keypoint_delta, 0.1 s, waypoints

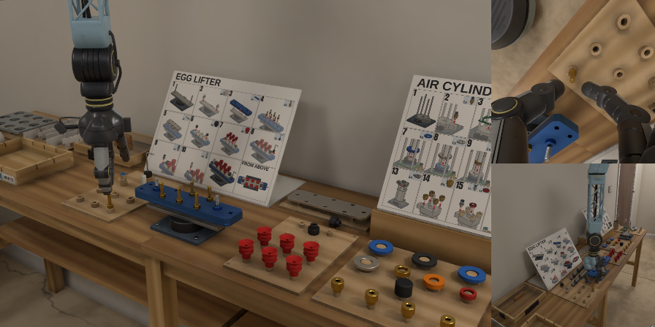R -326 514 1208, 0 100 0, -10 0 100, 21, tips 0 -23 175, 30 125 157, 0 21 178, -30 124 157. Base. Camera 1381, 0 36 93, 100 1 0

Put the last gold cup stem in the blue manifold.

R499525499500500496499499505t500500500i500499500m500501500r500500500 B500500500
